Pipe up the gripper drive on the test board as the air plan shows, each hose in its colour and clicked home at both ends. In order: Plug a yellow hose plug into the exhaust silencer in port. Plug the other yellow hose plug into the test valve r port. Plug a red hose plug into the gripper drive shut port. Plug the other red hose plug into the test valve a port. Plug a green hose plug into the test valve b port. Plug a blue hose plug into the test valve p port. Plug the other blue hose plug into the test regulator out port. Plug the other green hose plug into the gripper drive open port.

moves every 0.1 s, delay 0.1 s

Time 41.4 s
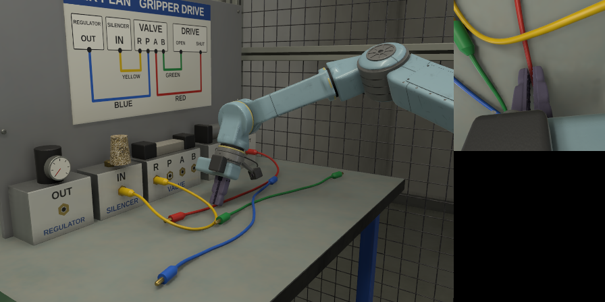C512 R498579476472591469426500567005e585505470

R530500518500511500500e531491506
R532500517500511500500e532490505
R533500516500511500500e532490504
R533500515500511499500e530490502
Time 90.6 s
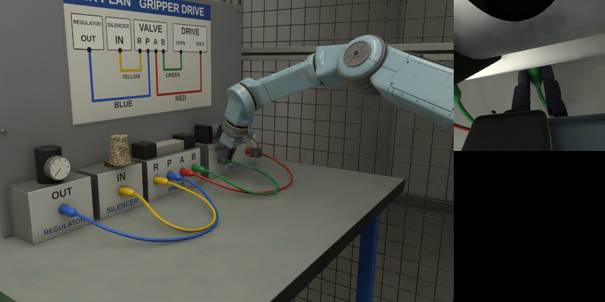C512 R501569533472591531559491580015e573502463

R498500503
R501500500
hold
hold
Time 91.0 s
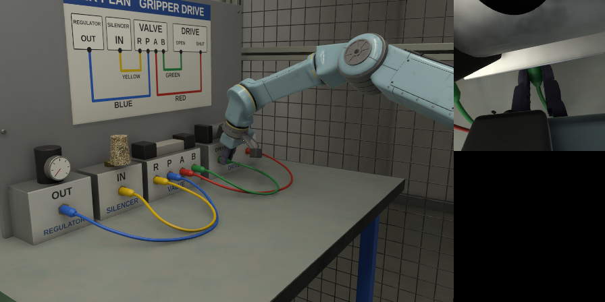C512 R501569533471590532559490580015e574501463

hold
R501499499500499500513
hold
R501499500
hold
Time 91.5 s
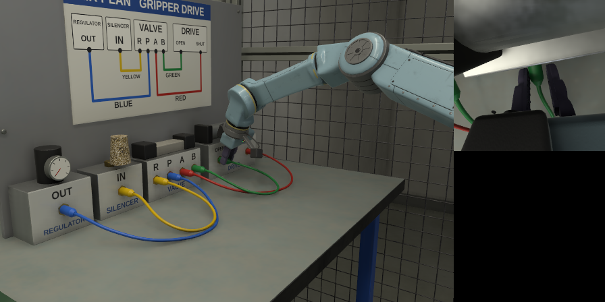C512 R501569532470590532558490581027e575500463

R501497499
R502492496
R507483491500503501500
R513474486498507501500
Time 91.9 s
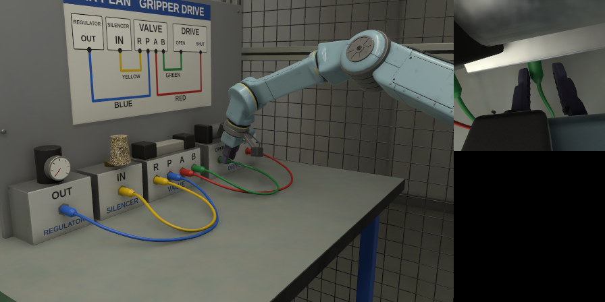C512 R501568532470590532558490581029e576498463

R521468483498510501500
R527469480497511501500
R531470478497511502540e527457484
R533471478497510502540e528459482
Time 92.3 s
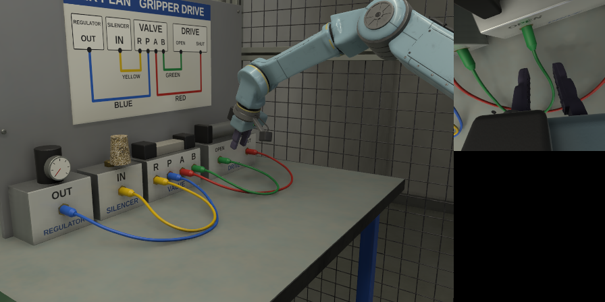C512 R509555525473590533568494573029e583481458

R533472478497510501540e525461479
R531473478498510501500e523465478
R525478482498508502500e519473480
R517485488498506501500e513482486
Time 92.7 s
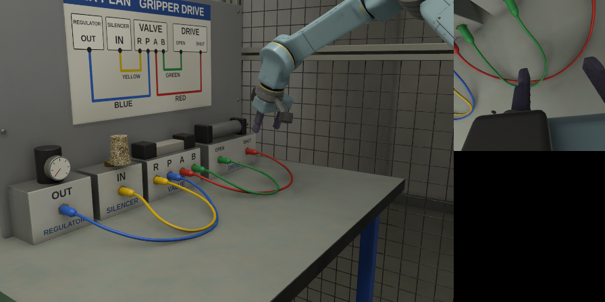C512 R523543515475590535579498561071e594464449

R509492494e506490492
R504497498499501500500e502496497
Re501500500
R499500500500500500500
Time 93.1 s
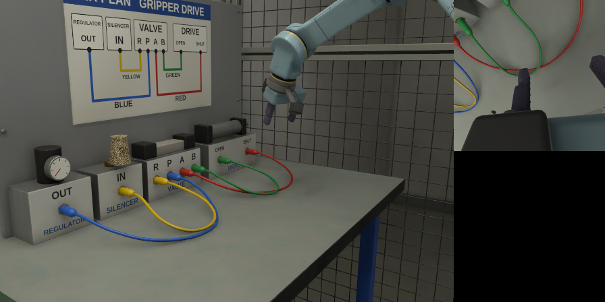C512 R529538512476591534582500557072e598459444

hold
hold
hold
hold
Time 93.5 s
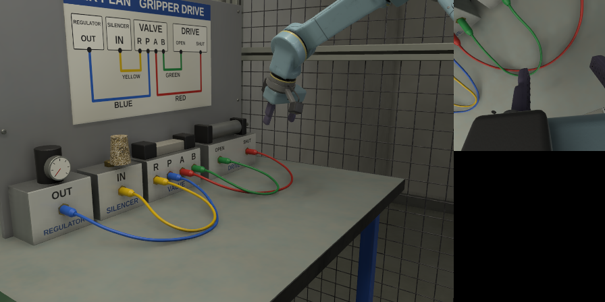C512 R528538512476591534582500557072e598459444

hold
hold
hold
hold
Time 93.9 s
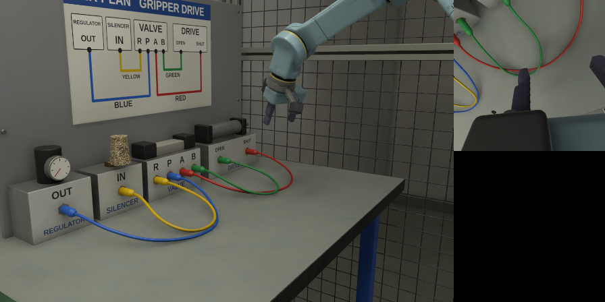C512 R528538512476591534582500557072e598459445

hold
hold
hold
hold
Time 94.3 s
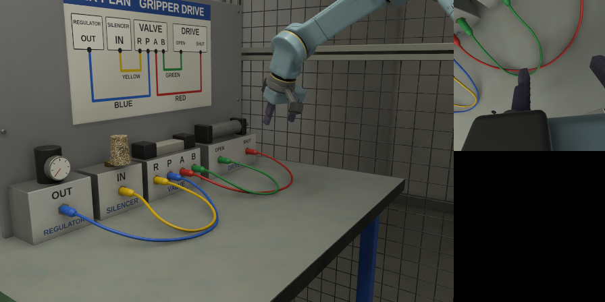C512 R528538512476591534582500557072e598459445

done
